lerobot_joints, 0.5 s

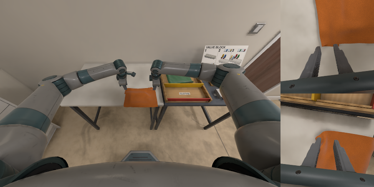R joints 77 26 -95 93 63 -79 -19, 677 -122 79, 24 -6 -97, -97 -2 -24, 34. L joints 68 28 -80 93 58 -83 -26, 684 127 78, 24 0 -97, -97 -1 -24, 34. Torso joints 798. Base. Head 0 52. Camera 132 0 687, 61 0 -79, 0 -100 0
{"right_j1.pos": 77.2, "right_j2.pos": 26.4, "right_j3.pos": -94.5, "right_j4.pos": 93.2, "right_j5.pos": 63.0, "right_j6.pos": -79.1, "right_j7.pos": -19.5, "right_grip.pos": 26, "left_j1.pos": 68.1, "left_j2.pos": 28.3, "left_j3.pos": -80.4, "left_j4.pos": 93.1, "left_j5.pos": 57.9, "left_j6.pos": -83.3, "left_j7.pos": -25.6, "left_grip.pos": 27, "t1.pos": 797.7, "forward.pos": 0.0, "left.pos": 0.0, "turn_left.pos": 0.0, "pan.pos": -0.1, "tilt.pos": 52.0}

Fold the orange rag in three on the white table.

{"right_j1.pos": 76.5, "right_j2.pos": 29.4, "right_j3.pos": -95.6, "right_j4.pos": 101.9, "right_j5.pos": 55.7, "right_j6.pos": -79.0, "right_j7.pos": -12.9, "right_grip.pos": 48, "left_j1.pos": 66.6, "left_j2.pos": 30.6, "left_j3.pos": -81.4, "left_j4.pos": 101.8, "left_j5.pos": 51.0, "left_j6.pos": -83.5, "left_j7.pos": -18.9, "left_grip.pos": 49, "t1.pos": 797.6, "forward.pos": -0.2, "left.pos": 0.0, "turn_left.pos": 0.0, "pan.pos": 0.0, "tilt.pos": 52.0}
